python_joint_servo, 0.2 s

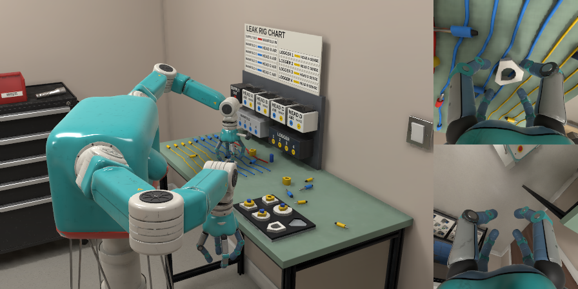R joints 67 82 -66 139 90 -83 62, 311 -290 100, 0 0 -100, 98 18 0, 41, tips 0 -28 123, 28 0 123, 0 27 123, -27 0 123. L joints 44 96 -62 105 -87 68 -60, 371 518 34, 0 0 -100, 17 -99 0, 68, tips 0 41 123, 41 0 123, 0 -41 123, -40 0 123. Torso joints 455. Base. Camera 291 -1264 752, 1 94 -35, 100 -2 -2
right.servo_j([1.162, 1.423, -1.144, 2.421, 1.567, -1.447, 1.079])
right.gripper.move(0.041)
right.move_thumb(0.000, -0.028, 0.123)
right.move_index(0.028, 0.000, 0.123)
right.move_middle(0.000, 0.027, 0.123)
right.move_ring(-0.027, 0.000, 0.123)
left.servo_j([0.771, 1.673, -1.078, 1.828, -1.512, 1.187, -1.043])
left.gripper.move(0.068)
left.move_thumb(0.000, 0.041, 0.123)
left.move_index(0.041, 0.000, 0.123)
left.move_middle(0.000, -0.041, 0.123)
left.move_ring(-0.040, 0.000, 0.123)
torso.move(0.455)
base.move(0.000, 0.000, 0.000)

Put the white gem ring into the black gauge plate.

right.move_index(0.028, 0.000, 0.124)
left.servo_j([0.769, 1.669, -1.079, 1.828, -1.517, 1.185, -1.040])
left.move_ring(-0.041, 0.000, 0.123)
